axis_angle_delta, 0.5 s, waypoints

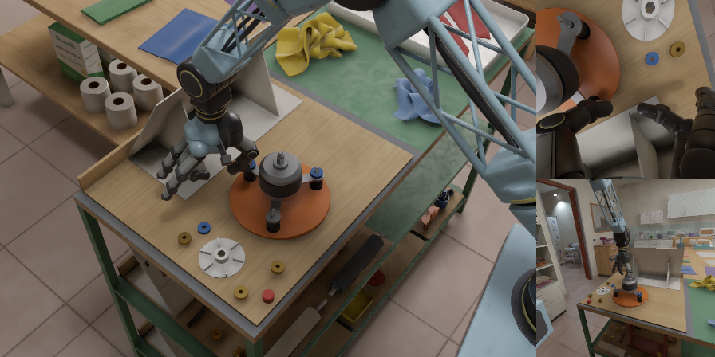R 742 -106 92, -2 1 -100, 69 72 -1, 36, tips 0 -32 159, 30 115 164, 0 28 160, -30 115 165. Camera 212 578 1102, 33 -55 -77, -86 -51 0

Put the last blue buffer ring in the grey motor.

position: -1.2 8.8 -3.3; rotation: -0.04 -0.04 -1.00 21.0; gripper: 3.9; thumb: 0.0 -0.1 0.0; index: 0.0 0.9 -0.7; middle: 0.0 0.2 0.0; ring: 0.0 0.9 -0.8
